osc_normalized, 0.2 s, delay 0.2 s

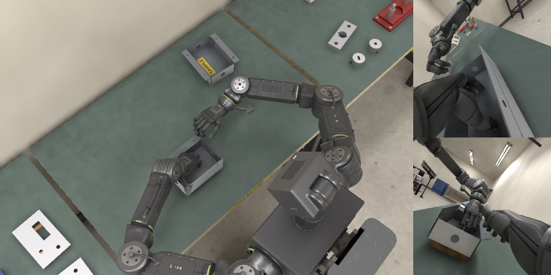R 498 -132 934, -11 59 -80, 23 80 55, 0, tips 54 80 67, 19 67 89, 4 71 93, -11 65 89, -26 57 76. L 467 -9 884, 0 0 -100, -8 100 0, 61, tips 12 -1 104, 19 -75 105, 4 -74 104, -10 -76 102, -23 -78 91. Base. Camera -41 461 2469, 31 -34 -89, -75 -66 -1

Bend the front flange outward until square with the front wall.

[-0.112, 0.137, -0.024, -0.029, -0.197, 0.017, 1.00, 0.000, 0.000, 0.000, 0.000, 0.000, 0.000, 0.000, 0.000, 0.000, 0.000, 0.000, 0.000, 0.000, 0.000, 0.000, -0.002, -0.001, 0.001, 0.000, 0.000, 0.000, -0.42, 0.000, 0.000, 0.000, 0.000, 0.000, 0.000, 0.000, 0.000, 0.000, 0.000, 0.000, 0.000, 0.000, 0.000, 0.000, 0.000, 0.000, 0.000]
